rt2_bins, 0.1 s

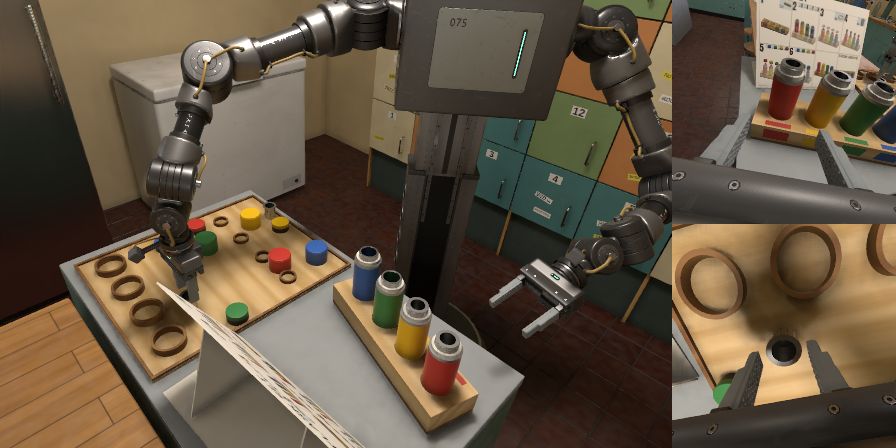R 461 -608 826, 0 0 -100, -65 -76 0, 51. L 544 71 931, 52 -77 -37, -83 -56 0, 74. Base. Camera 1185 -211 1550, -82 -7 -57, -11 99 3

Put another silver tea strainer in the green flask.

0 128 128 127 128 128 128 137 128 128 128 128 128 128 83 128 128 128
